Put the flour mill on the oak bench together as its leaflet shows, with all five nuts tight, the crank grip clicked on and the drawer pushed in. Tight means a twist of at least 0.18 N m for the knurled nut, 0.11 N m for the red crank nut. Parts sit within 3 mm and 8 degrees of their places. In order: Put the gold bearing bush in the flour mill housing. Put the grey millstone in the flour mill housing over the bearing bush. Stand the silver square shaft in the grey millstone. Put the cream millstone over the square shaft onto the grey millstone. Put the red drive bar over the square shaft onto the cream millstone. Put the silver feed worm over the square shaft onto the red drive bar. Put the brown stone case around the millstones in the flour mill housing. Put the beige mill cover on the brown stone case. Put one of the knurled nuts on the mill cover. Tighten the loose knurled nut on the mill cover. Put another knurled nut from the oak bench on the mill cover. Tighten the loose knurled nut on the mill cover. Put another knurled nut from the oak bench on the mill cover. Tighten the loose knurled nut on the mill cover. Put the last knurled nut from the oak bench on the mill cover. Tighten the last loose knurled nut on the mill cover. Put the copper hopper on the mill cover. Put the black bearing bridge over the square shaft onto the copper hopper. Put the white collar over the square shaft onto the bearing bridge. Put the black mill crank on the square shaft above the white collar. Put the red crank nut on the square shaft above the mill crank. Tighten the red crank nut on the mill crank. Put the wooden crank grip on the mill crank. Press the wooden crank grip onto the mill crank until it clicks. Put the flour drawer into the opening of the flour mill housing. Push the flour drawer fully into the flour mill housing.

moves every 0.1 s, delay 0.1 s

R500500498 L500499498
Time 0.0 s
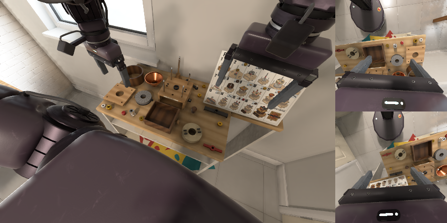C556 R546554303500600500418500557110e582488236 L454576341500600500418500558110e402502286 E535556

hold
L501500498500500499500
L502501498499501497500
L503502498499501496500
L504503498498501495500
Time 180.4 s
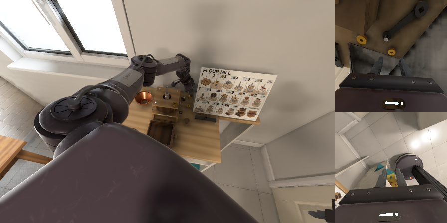C556 R616629236500600500446500416026e611541165 L544668407537593505485500599046e477572346 E543556

L499518498
L499514498
L498509498
L498505497e511504493
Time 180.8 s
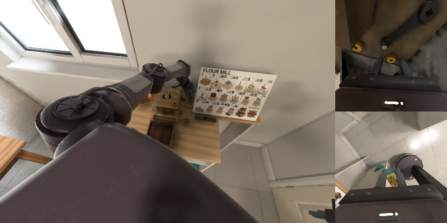C556 R616629236500600500446500416026e611541165 L543676407537593505485500599046e486577342 E543556

Le505501497
hold
hold
L498498497500500500467
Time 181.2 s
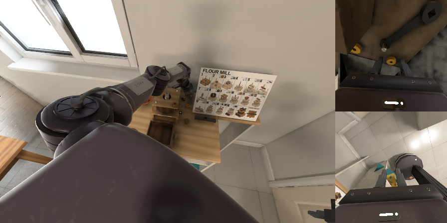C556 R616629236500600500446500416026e611541165 L544678407538593505485500599046e488578341 E543556

hold
hold
hold
hold
hold
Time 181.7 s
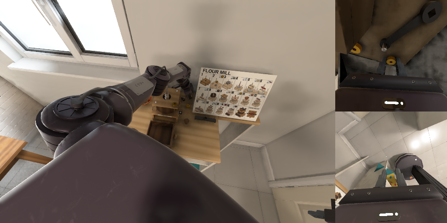C556 R616629236500600500446500416026e611541165 L544678407537593505485500599025e488578341 E543556

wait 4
L497498496
hold
hold
hold
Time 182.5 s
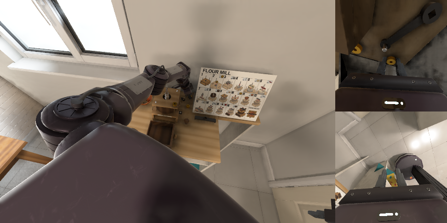C556 R616629236500600500446500416026e611541165 L543678407537593505485500599025e487578341 E543556

hold
L498491497
L498483497
L497471498
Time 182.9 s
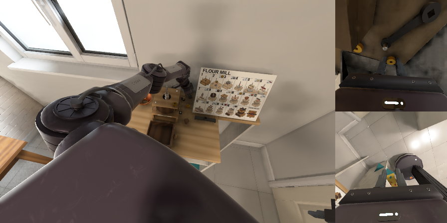C556 R616629236500600500446500416026e611541165 L543676407537593506485500599025e485577342 E543556

L498460497500500500500
L497452497
L497449496e479473510
L495451494499497501500
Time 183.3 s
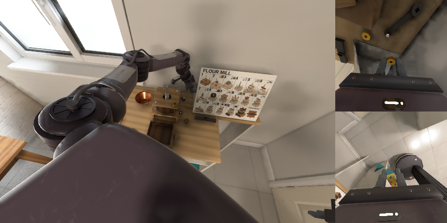C556 R616629236500600500446500416026e611541165 L543655406537593506485500599025e468565349 E543556

L492457492499493501500
L489466491499489501500
L487474491499486502500
L487480492499484502500
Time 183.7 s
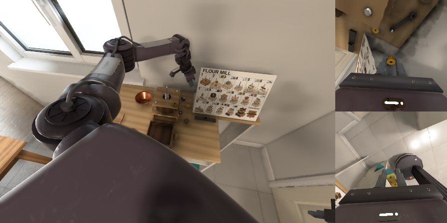C556 R616629236500600500446500416026e611541165 L539641403534593510472500596025e459560351 E543556

L488484491499483501500
L487487490499484501500
L486488489500484501500
L485489489500483501500
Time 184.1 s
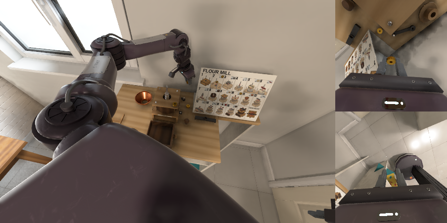C556 R616629236500600500446500416026e611541165 L534634400529594517449500586025e451558350 E543556

L485491489500483500500
L484493489500484500500
L484493488501484500500
L483493487501484499500
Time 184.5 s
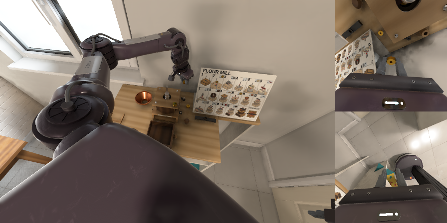C556 R616629236500600500446500416026e611541165 L527630395523594524428500570025e444557349 E543556

L482495486501484499500
L482497486501484499500e489496497
L482500486502485499500
L486507489501489499500
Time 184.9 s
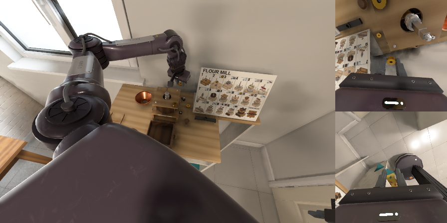C556 R617629236500600500446500416026e612541165 L520628389518593532413500549025e437556347 E543556

L490514492500494499500
L494514496500497500500
L498510499
L500505499
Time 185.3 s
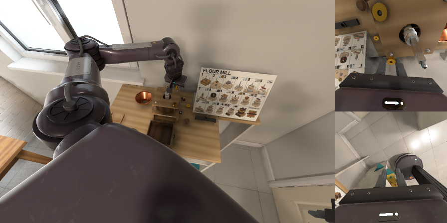C556 R617629236500600500446500416026e612541165 L516634387515593534409500541025e434557346 E543556

hold
hold
hold
hold
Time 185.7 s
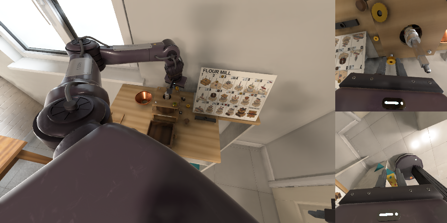C556 R617629236500600500446500416026e611541165 L516635386515593534409500542025e434557346 E543556

L500499500
L500500501
L500500501
hold
hold
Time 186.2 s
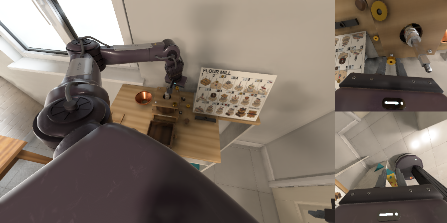C556 R617629236500600500446500416026e611541165 L516635387515593534409500542025e435557346 E543556

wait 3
L499501499501500499500
L499504499
L499505499
L499505500
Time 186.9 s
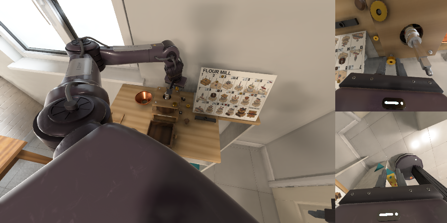C556 R617629236500600500446500416026e611541165 L516636387516593534409500542025e434558345 E543556

L500504500
L500502499
L499501499
hold
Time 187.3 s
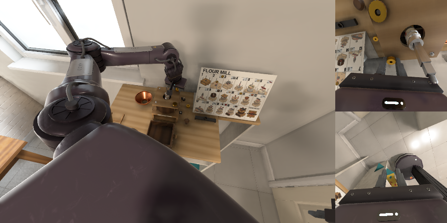C556 R617629236500600500446500416026e612541166 L516638387516593534409500542025e434558346 E543556

hold
hold
hold
L499501499500500500514
L499501499500500500513
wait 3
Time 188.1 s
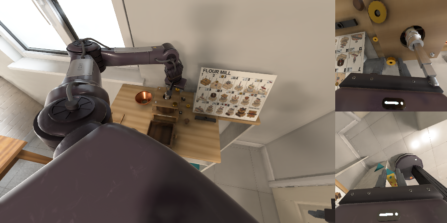C556 R617629236500600500446500416026e612541166 L516638387516593534409500542038e434558346 E543556

hold
L499499499499500500500
L499499499498500501500
L500499499495500503500
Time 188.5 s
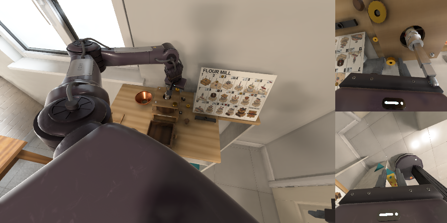C556 R617629236500600500446500416026e612541165 L516638387516593533409500542038e434558346 E543556

L500500499492500504500
L500500499489500505500
L499500498487500506500e526497508
L499499498488500505500
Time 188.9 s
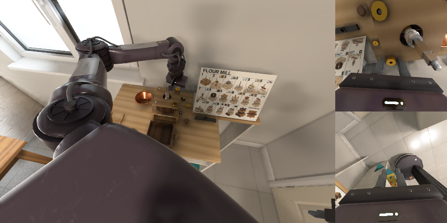C556 R617629236500600500446500416026e612541165 L516638387509598520409500542038e440559348 E543556

L499498498489500505500e524491506
L499499498491500504500
L500498500493500503500e519493503
L499499499495500503500
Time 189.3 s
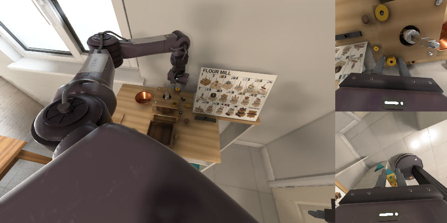C556 R616629236500600500446500416026e611541165 L516638387503600504409501542038e449556350 E543556

L499499499497500502500
Le507496501
hold
hold
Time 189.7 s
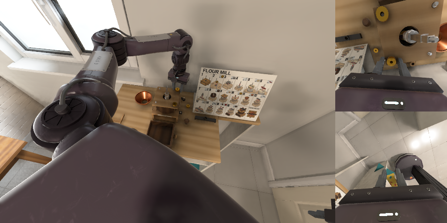C556 R616629236500600500446500416026e611541165 L516638387500600500409500542038e453553351 E543556

hold
hold
L500500500500483500500e505493500
L500500499500467500500e507487502
L499499499500462500500e505489500
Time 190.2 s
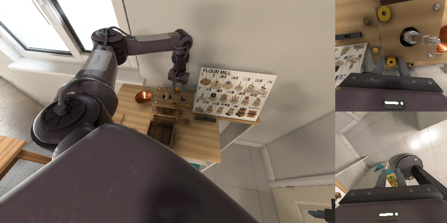C556 R616629236500600500446500416026e611541165 L516639387500600500405500532038e454552351 E543556

L499500499500465500500
L499500499500479500500
L498500499500493500500
hold
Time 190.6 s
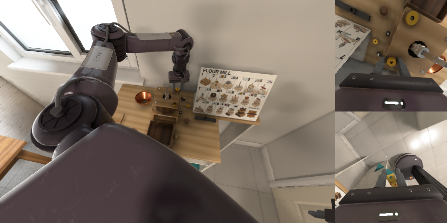C556 R616629236500600500446500416026e611541165 L516639387500600500401500485038e454550351 E543556

L499499499500500500475
hold
hold
hold
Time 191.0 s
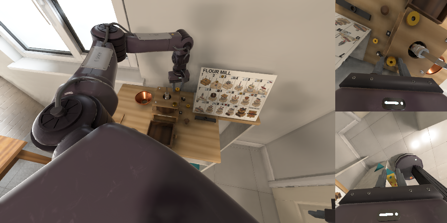C556 R616629236500600500446500416026e611541165 L516638387500600500401500483032e454550351 E543556

hold
hold
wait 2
L500499499500523499500
Re501498502 L500499499500547499500e505488500
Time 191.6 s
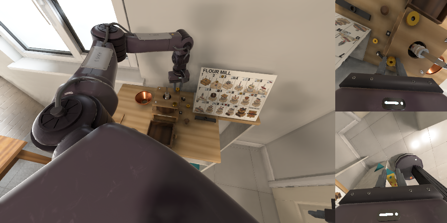C556 R616629236500600500446500416026e611541165 L516638387500600500401500483025e455550351 E543556

L500499499500554500500
L500499499500553500500e507489500
L500499499500553500500
L500499499500554500500
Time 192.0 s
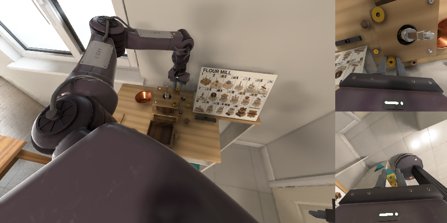C556 R617628236500600500446500416026e611540165 L516638387500600500418500557025e456544351 E543556

L500499499500554500500
L500499499500554500500
L500499499500554500500
L500499499500553500500
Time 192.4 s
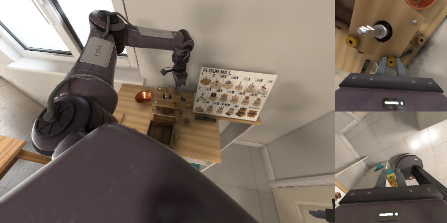C556 R617628236500600500446500416026e611540165 L516638387500600500487500599025e457542351 E543556

L500499499500554500500
L500499499500554500500
L500499499500554500500
L500499499500554500500e502498500
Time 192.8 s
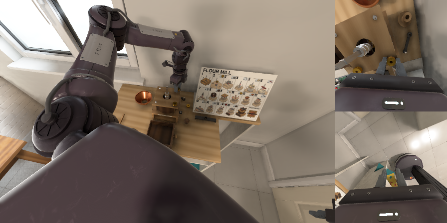C556 R617628236500600500446500416026e611540165 L516638387500600500564500577025e458539351 E543556

L500499499500553500500
L500499499500554500500e504502501
Re502501503 L500499499500554500500
L500499499500554500500e502501500
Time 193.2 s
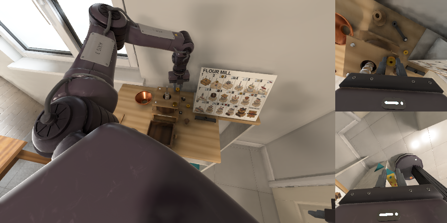C556 R617629236500600500446500416026e612541165 L516639387500600500600500494025e458539351 E543556

Re501500502 L500499499500554500500
L500499499500553500500e501501500
L500499499500553500500e502506501
L500499499500554500500
